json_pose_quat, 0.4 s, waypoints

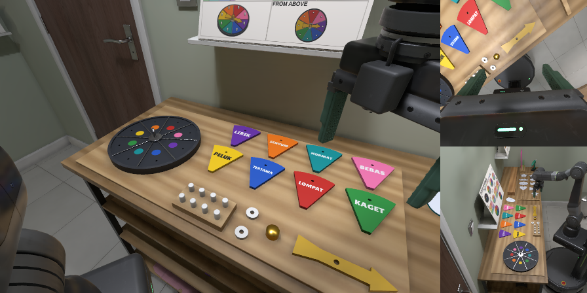R 471 -41 268, 0 0 -100, 0 -100 0, 110. Base. Camera 240 -153 444, 30 73 -61, 91 -41 -5
{"arm": {"position": [0.471, -0.041, 0.268], "rotation": [0.000, -1.000, 0.000, 0.001], "gripper": 0.110}, "base": [0.000, 0.000, 0.000]}

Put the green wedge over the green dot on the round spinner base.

{"arm": {"position": [0.576, -0.012, 0.167], "rotation": [0.003, -0.998, -0.057, -0.001]}}
